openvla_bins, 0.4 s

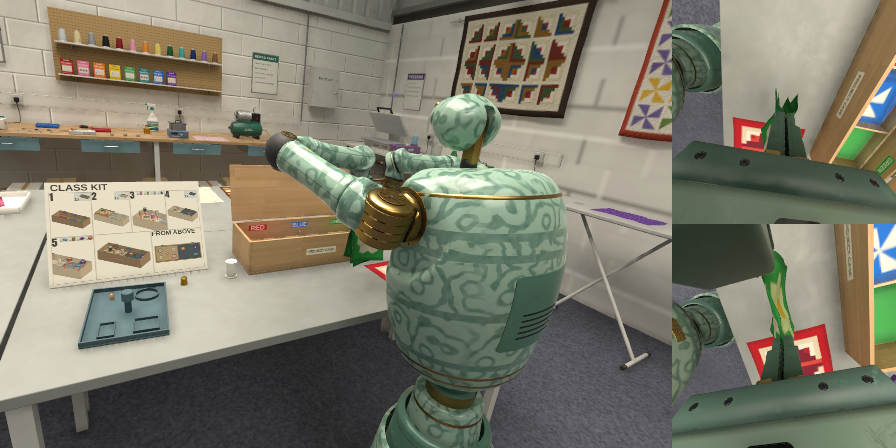R 150 0 1222, -23 95 23, -49 -32 81, 3. L 58 7 1168, -7 94 33, -49 -32 81, 2. Base. Camera 1368, 10 -95 -31

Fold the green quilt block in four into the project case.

120 93 129 128 128 128 13 120 95 130 128 128 128 0 128 128 128
